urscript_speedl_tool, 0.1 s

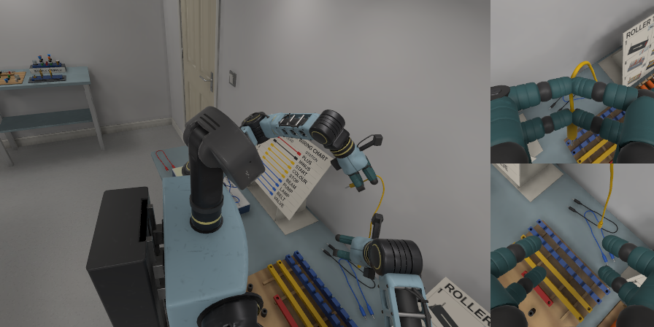R 351 557 420, 17 77 62, 97 0 -26, 56, tips 19 -37 119, 19 36 119, -19 36 119, -19 -37 119. L 392 428 560, 73 68 -6, -11 3 -99, 0, tips 19 4 109, 19 -6 108, -19 -6 108, -19 7 108. Base. Camera 862, 5 58 81, 100 -9 0

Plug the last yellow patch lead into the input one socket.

speedl(in_tool([0.000, 0.000, 0.000, 0.00, 0.00, 0.00]), a=5) # right
rq_move(125) # right
set_thumb([0.000, 0.000, 0.000]) # right
set_index([0.000, 0.000, 0.000]) # right
set_middle([0.000, 0.000, 0.000]) # right
set_ring([0.000, 0.000, 0.000]) # right
speedl(in_tool([0.000, 0.000, 0.000, 0.00, 0.00, 0.00]), a=5) # left
rq_move(255) # left
set_thumb([0.000, 0.030, 0.030]) # left
set_index([0.000, -0.030, 0.040]) # left
set_middle([0.000, -0.040, 0.040]) # left
set_ring([0.000, 0.040, 0.040]) # left
set_base([0.000, 0.000, 0.00])
